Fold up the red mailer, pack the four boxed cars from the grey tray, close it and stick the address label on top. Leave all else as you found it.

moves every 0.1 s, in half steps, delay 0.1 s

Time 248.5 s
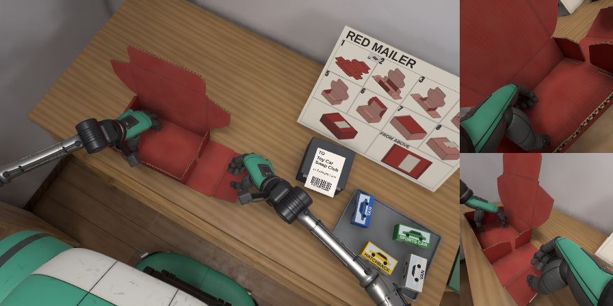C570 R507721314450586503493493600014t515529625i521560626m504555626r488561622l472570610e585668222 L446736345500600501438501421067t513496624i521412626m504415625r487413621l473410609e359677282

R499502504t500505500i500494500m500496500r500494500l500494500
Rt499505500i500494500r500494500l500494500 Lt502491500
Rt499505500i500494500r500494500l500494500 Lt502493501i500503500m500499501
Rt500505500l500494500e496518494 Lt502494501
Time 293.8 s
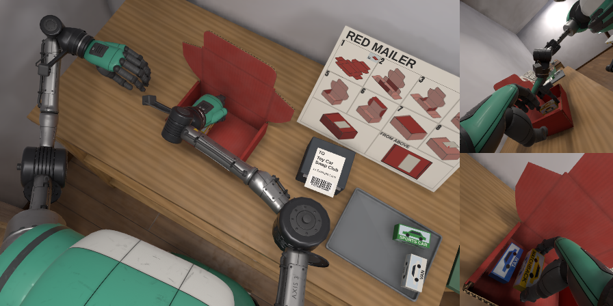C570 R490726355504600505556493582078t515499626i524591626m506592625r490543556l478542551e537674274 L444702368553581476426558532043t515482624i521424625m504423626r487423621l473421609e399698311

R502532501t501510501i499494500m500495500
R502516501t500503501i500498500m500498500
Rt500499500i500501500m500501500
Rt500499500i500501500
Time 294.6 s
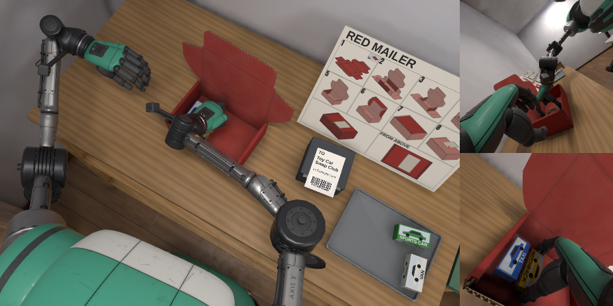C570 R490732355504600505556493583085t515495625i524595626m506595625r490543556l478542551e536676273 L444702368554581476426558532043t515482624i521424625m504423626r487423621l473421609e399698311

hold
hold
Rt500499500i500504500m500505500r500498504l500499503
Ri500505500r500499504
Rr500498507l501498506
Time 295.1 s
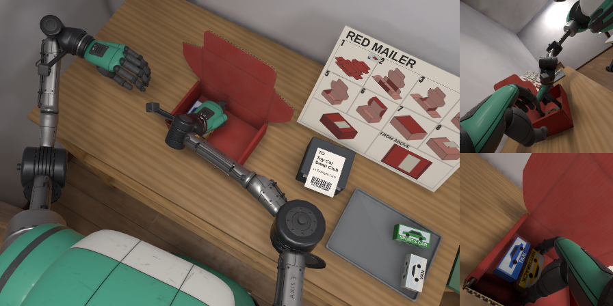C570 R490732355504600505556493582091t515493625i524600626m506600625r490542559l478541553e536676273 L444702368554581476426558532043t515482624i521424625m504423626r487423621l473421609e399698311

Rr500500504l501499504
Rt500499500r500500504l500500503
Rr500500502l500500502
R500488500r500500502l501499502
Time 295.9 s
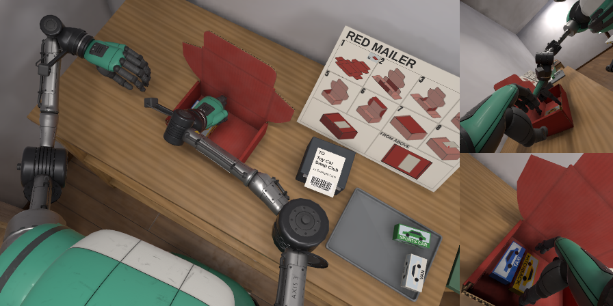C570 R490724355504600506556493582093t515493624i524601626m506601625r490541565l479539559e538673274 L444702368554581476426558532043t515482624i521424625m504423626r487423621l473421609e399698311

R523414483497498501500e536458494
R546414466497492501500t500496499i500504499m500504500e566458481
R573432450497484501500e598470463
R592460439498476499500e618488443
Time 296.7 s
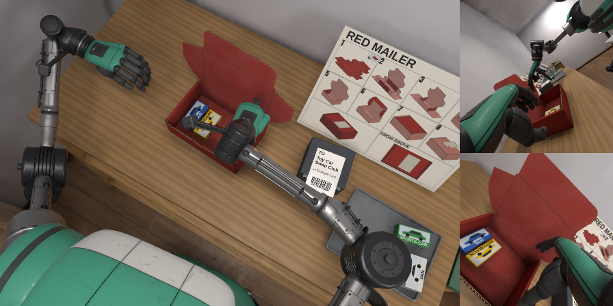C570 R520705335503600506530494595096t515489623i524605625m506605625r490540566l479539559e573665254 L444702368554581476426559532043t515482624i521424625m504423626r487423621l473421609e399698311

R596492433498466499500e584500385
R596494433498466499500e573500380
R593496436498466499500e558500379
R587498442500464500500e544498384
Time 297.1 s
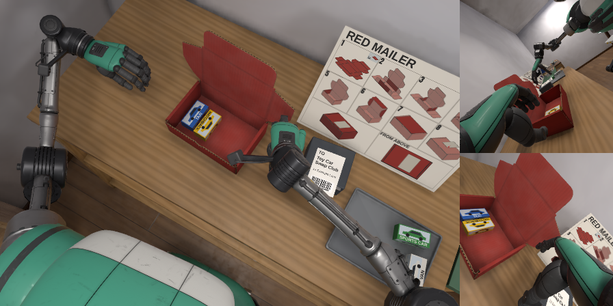C570 R537704323503600506509494599096t515489623i524605625m506605625r490540566l479539559e588665230 L444702368554581476426559532043t515482624i521424625m504423626r487423621l473421609e399698311

R579496452501462498500
R570500459501462498500
R563498465501462498500
R560500468501460498500
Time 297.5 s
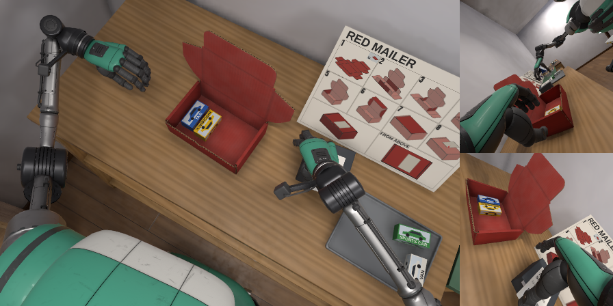C570 R553703314502600508479493598096t515489623i524605625m506605625r490540566l479539559e592665211 L444702368554581476426559532043t515482624i521424625m504423626r487423621l473421609e399698311

R559500470503460497500
R559502470503462497500
R558502470503462497500
R558500470501460496500
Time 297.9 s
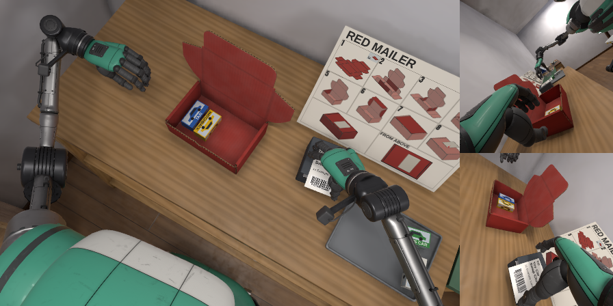C570 R565703308502599511454491588096t515489623i524605625m506605625r490540566l479539559e593665201 L444702368554581476426559532043t515482624i521424625m504423626r487423621l473421609e399698311

R558500468501460496500
R558500468503460497500
R558502468503462497500
R558502468501462496500
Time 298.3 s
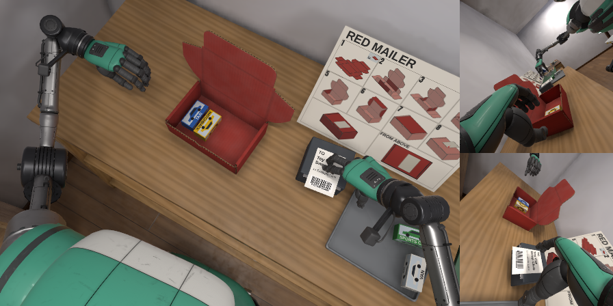C570 R576704301501599513432491572096t515489623i524605625m506605625r490540566l479539559e592665197 L444702368554581476426558532043t515482624i521424625m504423626r487423621l473421609e399698311

R558502468501462496500
R558502468501460496500
R558504470501460496500e500496511
R558506468501460496500
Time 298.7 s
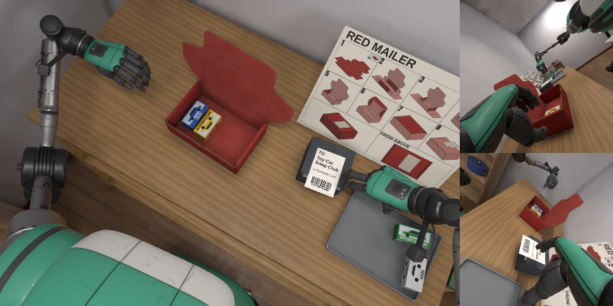C570 R587704295499599514416492554096t515489623i524605625m506605625r490540566l479539559e592666198 L444702368554581476426558532043t515482624i521424625m504423626r487423621l473421609e399698311

R564508463503462497500
R572518458501466496500
R585528452501474498500
R591538448501484498500
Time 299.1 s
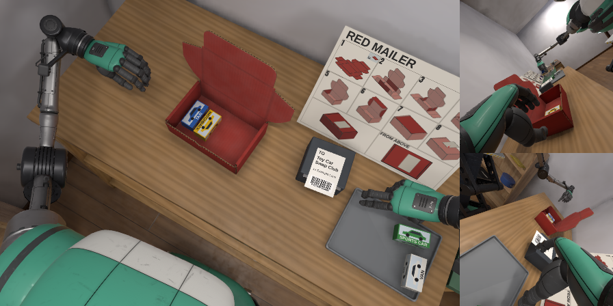C570 R601707287498599516406492533096t515489623i524605625m506605625r490540566l479539559e593666200 L444702368554581476426558532043t515482624i521424625m504423626r487423621l473421609e399698311

R592544444
R584542449
R569534461
R546522478
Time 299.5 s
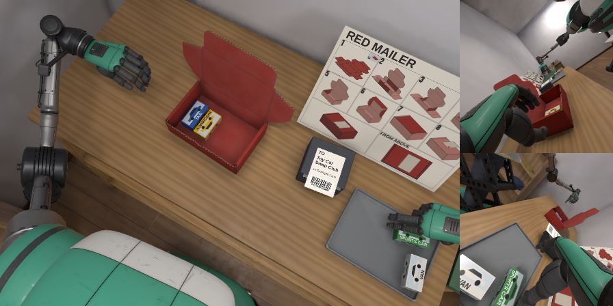C570 R618715277497599517405492530096t515489623i524605625m506605625r490540566l479539559e592668202 L444702368553581476426558532043t515482624i521424625m504423626r487423621l473421609e399698311

R522510491
hold
hold
R500498500498500499500
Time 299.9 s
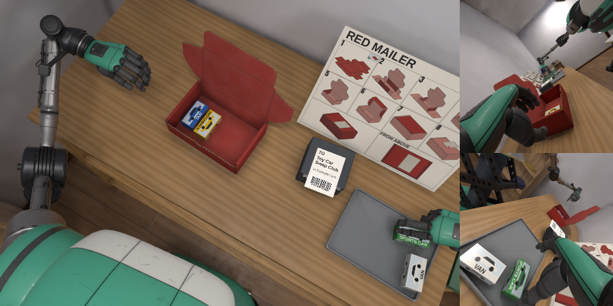C570 R621717276498599516405493530096t515489623i524605625m506605625r490540566l479539559e592669203 L444702368553581476426558532043t515482624i521424625m504423626r487423621l473421609e399698311

hold
R500500500
hold
hold
R502512501
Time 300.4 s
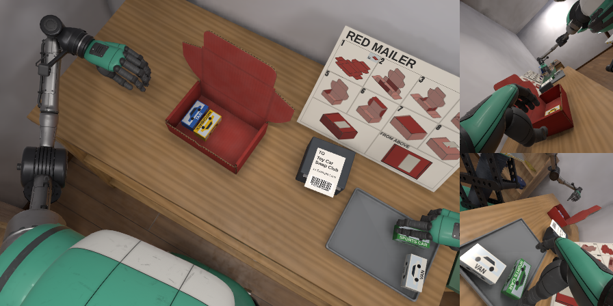C570 R621717276498599515405493530096t515489623i524605625m506605625r490540566l479539559e592669204 L444702368553581476426558532043t515482624i521424625m504423626r487423621l473421609e399698311

R505526504
R509542505e498506516
R509550505
R508550503
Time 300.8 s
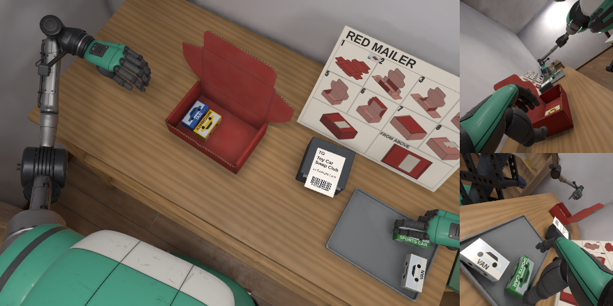C570 R622726277497599515405493530096t515489623i524605625m506605625r490540566l479539559e592670206 L444702368553581476426558532043t515482624i521424625m504423626r487423621l473421609e399698311

R503544499
R503534499
R501524498
hold
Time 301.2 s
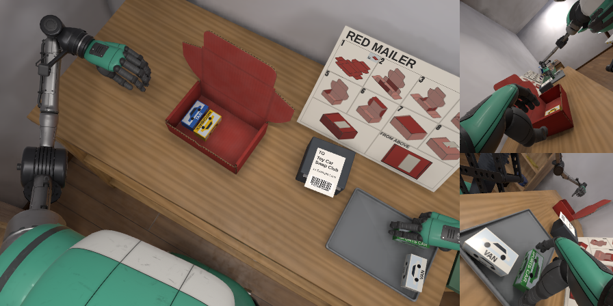C570 R623732277497599515405493530096t515489623i524605625m506605625r490540566l479539559e592673208 L444702368553581476426558532043t515482624i521424625m504423626r487423621l473421609e399698311

hold
R500498500
Rt500502501i500497501m500498500
Rt500507501i500492501m500492500
Rt500512501i500488501m500488500
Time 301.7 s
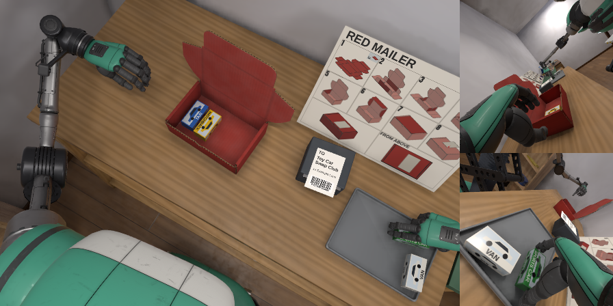C570 R623732277498599515405493530096t515490624i524603625m506604625r490540566l479539559e592673208 L444702368553581476426558532043t515482624i521424625m504423626r487423621l473421609e399698311

Rt500513501i500490500m500488500
Rt500506501i500496500m500495500
Rt500499500i499500500m500499500
Rt499502501i500497501m500496500r500500498l500501498
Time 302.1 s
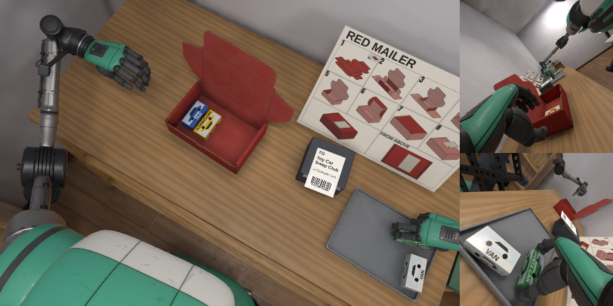C570 R623732277498599515405493530081t515498625i524594626m506594625r490540566l479539559e592673208 L444702368553581476426558532043t515482624i521424625m504423626r487423621l473421609e399698311

Rt500511502i500495501m500493500r500500497l501500497
Rt500517501i500491500m500491499l501500497
Rr500500497l501501497
R500498500m500491499r500500497l501501498
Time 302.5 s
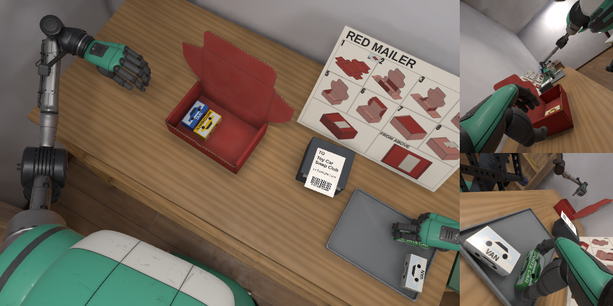C570 R623732277498599515405493530077t515500626i524592626m507592625r490540563l479539556e592673208 L444702368553581476426558532043t515482624i521424625m504423626r487423621l473421609e399698311

R500488500l500500498
R502474501r500501497l500500498
R503446497l500500498
R498424499
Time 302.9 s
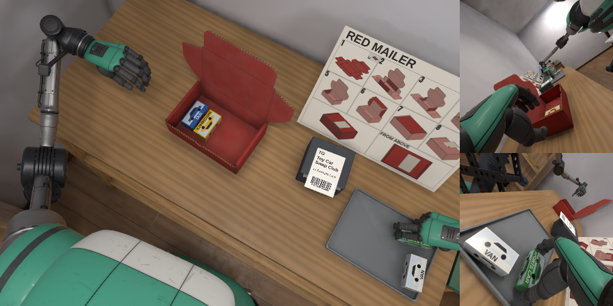C570 R623729277498599515405493530077t515499625i524591626m507592625r490541559l479540554e592672208 L444702368553581476426558532043t515482624i521424625m504423626r487423621l473421609e399698311

R474414514r500501498l500501498
R442420532
R421422542500502500500
R414424544500506500500r500501499l500501499e502474477
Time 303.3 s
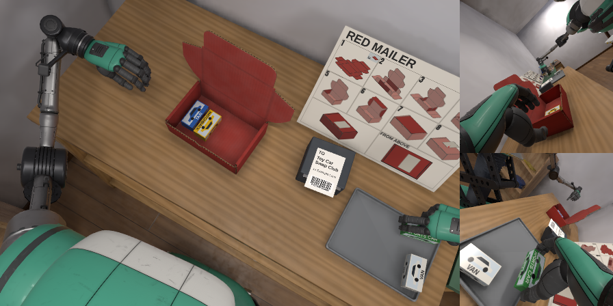C570 R616713281498599515405493530077t515499625i524591626m507592625r490542557l478541552e592668203 L444702368553581476426558532043t515482624i521424625m504423626r487423621l473421609e399698311

R414440544499518502500e501480475
R414462544499530502500
R420482539499536502500
R428494536499538502500
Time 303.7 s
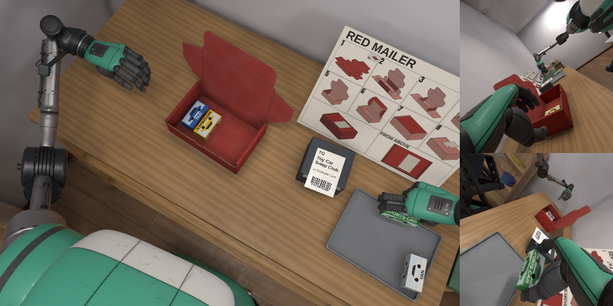C570 R599702290501599515410494543077t515499625i524591626m507592625r490543556l478542551e593665198 L444702368553581476426558532043t515482624i521424625m504423626r487423621l473421609e399698311

R433500533499540502500
R435502534500540500500
R435502534500540500500
R437502535500540500500
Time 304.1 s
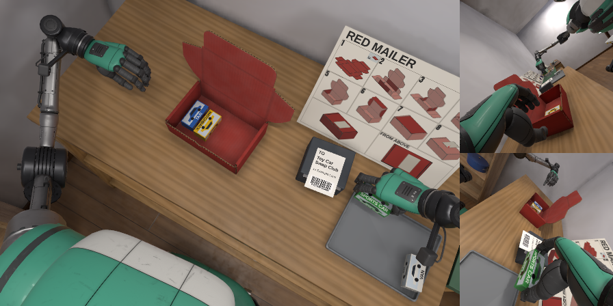C570 R585702297504599513425495566077t515499625i524591626m507592625r490543556l478542551e592665195 L444702368553581476426558532043t515482624i521424625m504423626r487423621l473421609e399698311

R437500535500540500500
R435498534500540500500t501514502
R432498535500540500500e502494524
R431498537500538500500e502494537
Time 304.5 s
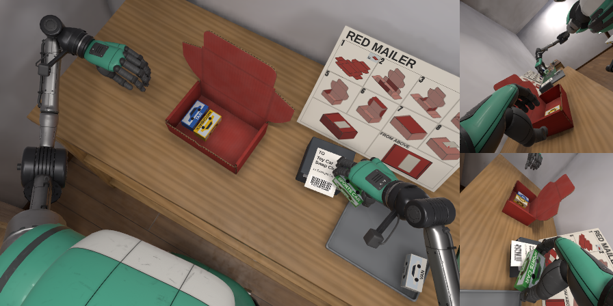C570 R572702304508599510446495584077t515499626i524591626m507592625r490543556l478542551e593664198 L444702368553581476426558532043t515482624i521424625m504423626r487423621l473421609e399698311

R431498537500538500500e501496545
R431500537499540502500
R432500535499540502500
R431502533498540499500
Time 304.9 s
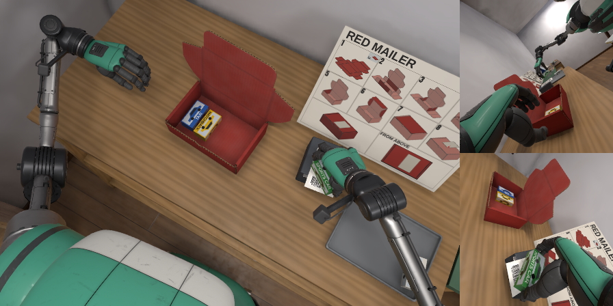C570 R559702311510599507471496596078t516499626i524591626m507592625r490543556l478542551e592664209 L444702368553581476426558532043t515482624i521424625m504423626r487423621l473421609e399698311

R431502533498540499500
R428500536500540500500
R426500541500540500500e473496599
R419504548500540500500e461494609
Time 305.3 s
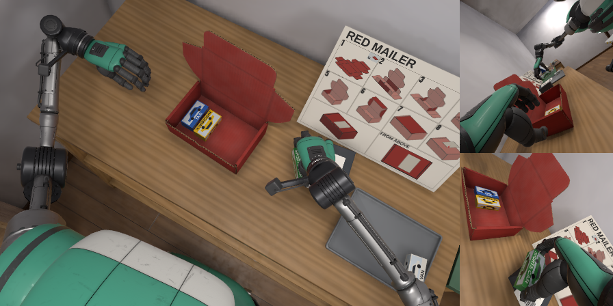C570 R545703318511599503498497600078t516499626i524591626m507592625r490543556l478542551e589664226 L444702368553581476426558532043t515482624i521424625m504423626r487423621l473421609e399698311

R413506552502540501500e448496615
R406510554502540501500e433502616
R403512557503538499500e418504617
R402512560503538499500e403502612
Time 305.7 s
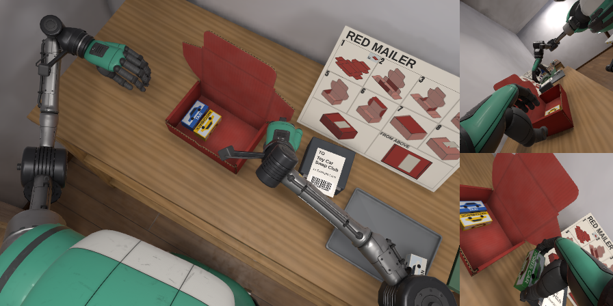C570 R525705330511599500529497596078t516499626i524591626m507592625r490543556l478542551e576664250 L444702368553581476426558532043t515482624i521424625m504423626r487423621l473421609e399698311

R401514564503538499500e391502603
R402514565503538499500e380502591
R413538558503530497500e385512571
R429562551502522494500e397524550
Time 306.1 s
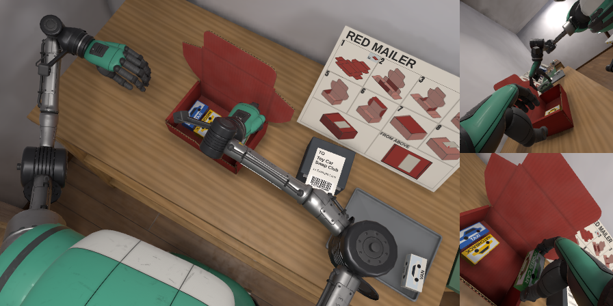C570 R505709343512599498552495585078t516499626i524592626m507592625r490543556l478542551e553665268 L444702368553581476426558532043t515482624i521424625m504423626r487423621l473421609e399698311

R455582537500512494500e426532529
R476586525
R495578513
R503566503
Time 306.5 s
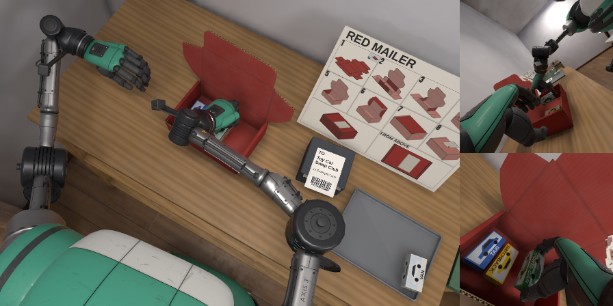C570 R499725349515599497557494582078t516499626i524592626m507592625r490543556l478542551e541672273 L444702368553581476426558532043t515482624i521424625m504423626r487423621l473421609e399698311

R506548500
R504532499t500510501i499495501m500494500
R503516499t500503500i500498500m500498500
Rt500499500i500501500m500501500
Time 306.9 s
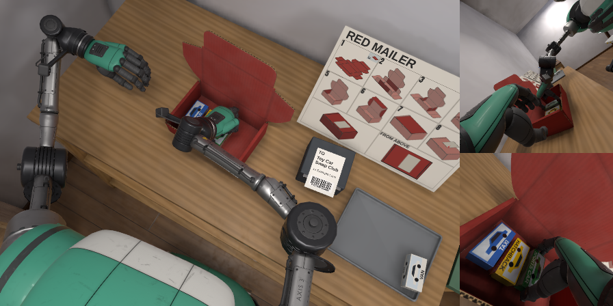C570 R500732349515599497556494582078t516499626i523592626m507592625r490543556l478542551e541676272 L444702368553581476426558532043t515482624i521424625m504423626r487423621l473421609e399698311

R500500500t500499500m500501500
Rt500499500i500502500m500502500
Rt500499500i500503500m500503500
Rt500497500i500504500m500504500
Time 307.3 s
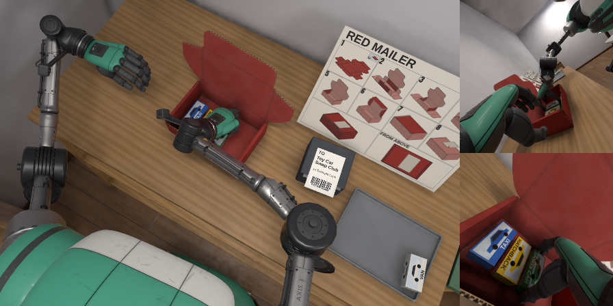C570 R500733349515599498556493582083t516496625i524594626m507594625r490543556l478542551e541676272 L444702368554581476426558532043t515482624i521424625m504423626r487423621l473421609e399698311

hold
Ri500501500m500501500
hold
Rt500499500i500503500m500503500r500499502l500499502
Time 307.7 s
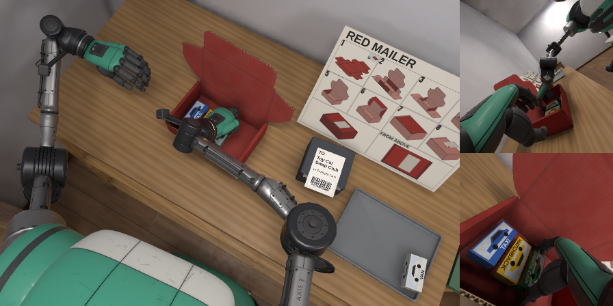C570 R500733349515599498556493582088t516494625i524597626m507597625r490543556l478542551e541676272 L444702368554581476426558532043t515482624i521424625m504423626r487423621l473421609e399698311

Ri500504500m500504500r500497503l500499503
Rr500498506l501497504
Rr500499504l501499505
Rt499500500r500500503
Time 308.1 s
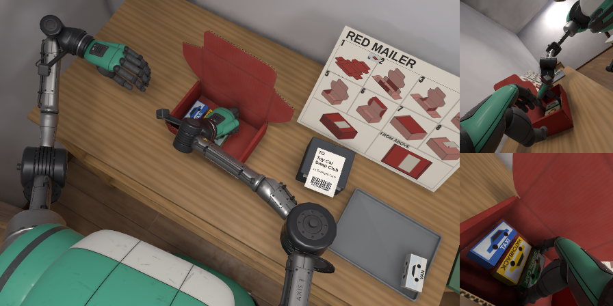C570 R500733349515599497556493582093t516493625i524601625m507601625r490540562l479539555e541676272 L444702368554581476426558532043t515482624i521424625m504423626r487423621l473421609e399698311

Rt499499500r500500502l500500503
R500488500r500500502
R500466500r500500502l500500502
R503446499r500500502
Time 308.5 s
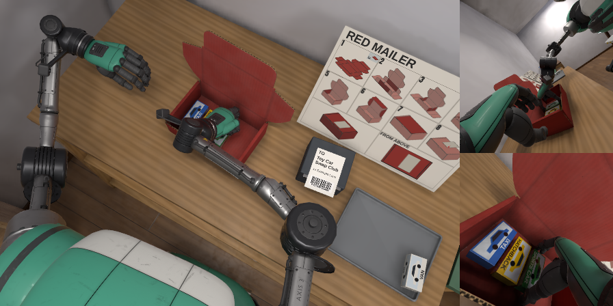C570 R500731349515599498556493582094t515492624i524601626m507601625r490540564l478539558e542675272 L444702368553581476426558532043t515482624i521424625m504423626r487423621l473421609e399698311

R503436499
R510426491r500500501
R522408480501500504500
R544410465500498506500t500496499i500504499m499505500
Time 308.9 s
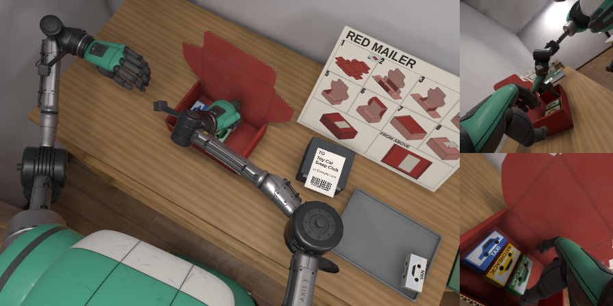C570 R502715348514599498556494582094t515492624i524601626m507601625r490540566l478539559e546669271 L444702368554581476426559532043t515482624i521424625m504423626r487423621l473421609e399698311

R566432451499496504500
R583462440496496499500e587484453
R592482438493496495500m500501500e588488444
R595488436491496495500e584490437
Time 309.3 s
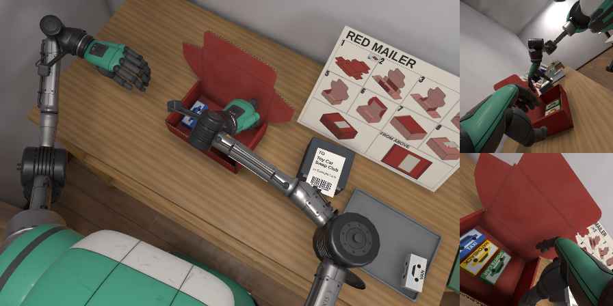C570 R514705338513599498554495584096t515489623i524605625m506606625r490540566l478539559e563665262 L444702368554581476426559532043t515482624i521424625m504423626r487423621l473421609e399698311

R599488438491496495500e580494431
R599488436493496495500e577492421
R599494431493494495500
R597498426494494494500
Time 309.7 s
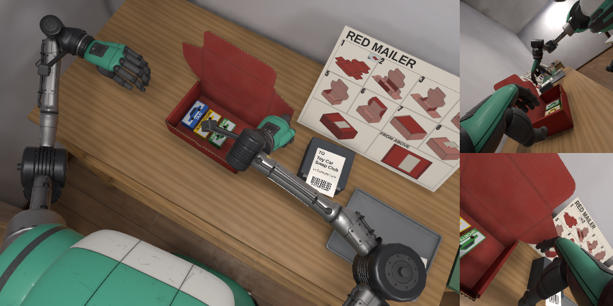C570 R534703325517598494551497586096t515488623i524605624m506606625r490540566l478539559e578664247 L444702368554581476426559532043t515482624i521424625m504423626r487423621l473421609e399698311

R596502422494494492500
R595502424496494492500
R591504429498492493500e546494385
R590504428498492493500e534490382
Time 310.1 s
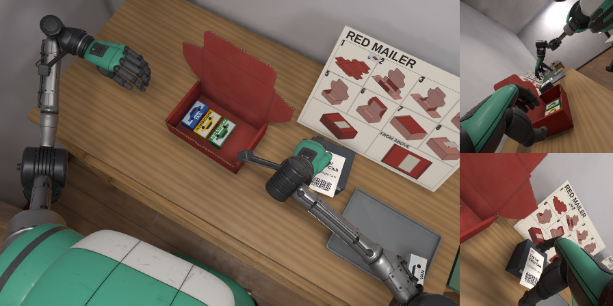C570 R554703310522597493547496588096t515488623i524605624m506606625r490540566l478539559e590664225 L444702368554581476426559532043t515482624i521424625m504423626r487423621l473421609e399698311

R589502424496492492500e526492375
R592500422496492492500e515492369
R593500423498494493500e502492369
R595500426499494491500
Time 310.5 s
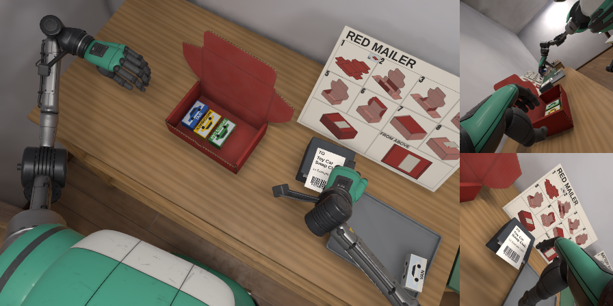C570 R572704295527596493541495591096t515488623i524605624m506606625r490540566l478539559e593663199 L444702368554581476426559532043t515482624i521424625m504423626r487423621l473421609e399699311

R592504427499492491500
R590508426498492493500
R589510424499494496500
R585518422499496496500
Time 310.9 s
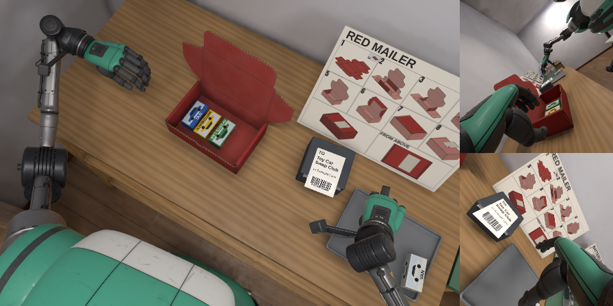C570 R591705280533594494536494593096t515488623i524605624m506606625r490540566l478539559e587661174 L444702368554581476426559532043t515482624i521424625m504423626r487423621l473421609e399698311

R583528422
R583538423
R586544425
R577544434e465492456
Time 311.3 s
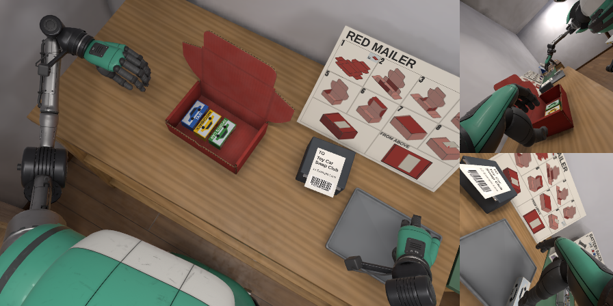C570 R608711264534594494535493593096t515488623i524605624m506606625r490540566l478539559e577658158 L444702368554581476426559532043t515482624i521424625m504423626r487423621l473421609e399698311

R562536446e475498470
R538522465
R519508483
hold
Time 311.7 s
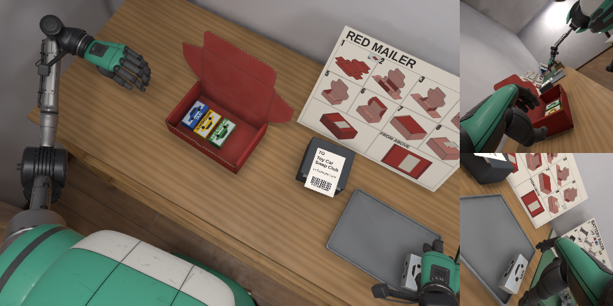C570 R619718254534594494535493593096t515488623i524605625m506606625r490540566l478539559e573657154 L444702368553581476426558532043t515482624i521424625m504423626r487423621l473421609e399698311

R500500500
hold
R500502500
R501510503
R502522505
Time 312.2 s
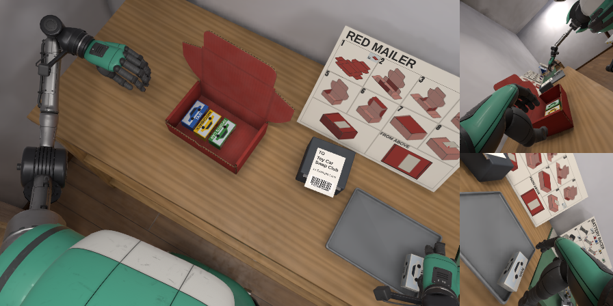C570 R619718254534594494535493593096t515488623i524605625m506606625r490540566l478539559e574658154 L444702368553581476426558532043t515482624i521424625m504423626r487423621l473421609e399698311

R502534505500498500500
R504542506
R503544503
R502540501
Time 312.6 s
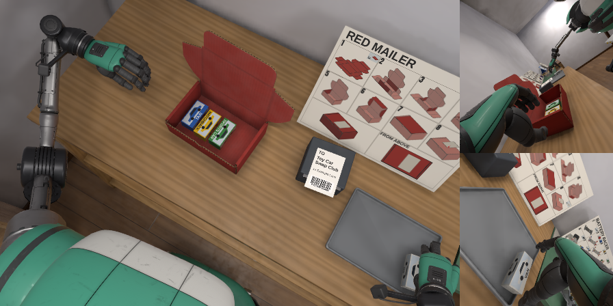C570 R620725255534594494534493594096t515488623i524605625m506606625r490540566l478539559e576658157 L444702368553581476426558532043t515482624i521424625m504423626r487423621l473421609e399698311

R498532499
R498524499
R498512499
hold
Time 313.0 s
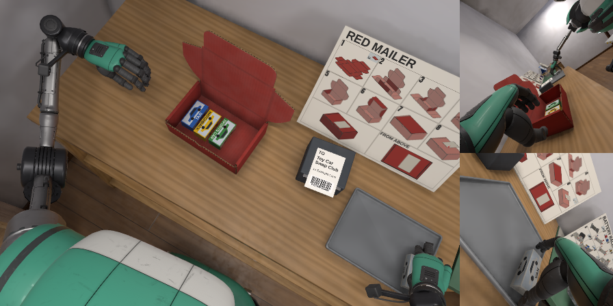C570 R620731256534594494534493594096t515488623i524605625m506606625r490540566l478539559e577658158 L444702368553581476426558532043t515482624i521424625m504423626r487423621l473421609e399698311

hold
Rt500502501i500495501m500497500
Rt500507501i500490501m500491500
Rt500512501i500487500m500488500
Rt500513501i500490500m500488500
